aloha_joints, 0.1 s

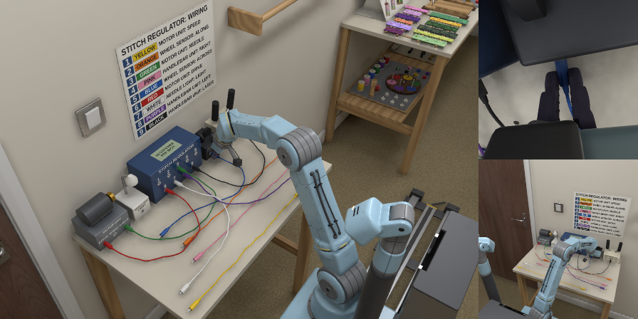R joints 15 28 -3 89 -1 49 -36, 644 -149 881, 40 0 -92, -1 -100 -1, 11. Torso joints 310. Base. Camera -134 749 1939, 44 -59 -67, -80 -59 -1
[0.255, 0.480, -0.046, 1.545, -0.015, 0.853, -0.635, 0.16, 0.310, 0.000, 0.000, 0.000]

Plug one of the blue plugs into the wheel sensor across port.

[0.252, 0.490, -0.047, 1.530, -0.016, 0.852, -0.632, 0.00, 0.310, 0.000, 0.000, 0.000]
